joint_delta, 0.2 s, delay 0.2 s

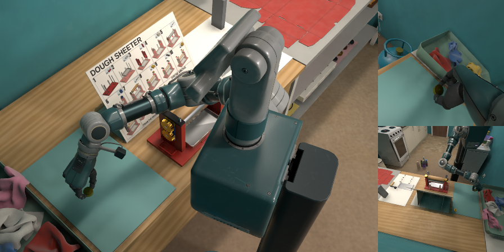R joints 44 28 -64 93 70 -59 -34, 483 46 109, 1 0 -100, 12 99 1, 13, tips 15 26 124, 15 64 125, 6 45 63, -10 42 56, -22 42 51. Torso joints 842. Base. Camera -39 460 1220, 25 -55 -80, -91 -41 0

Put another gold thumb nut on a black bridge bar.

R501616533615597441433487t501514496i502486496m500500500r500500500l500500500 B500500500
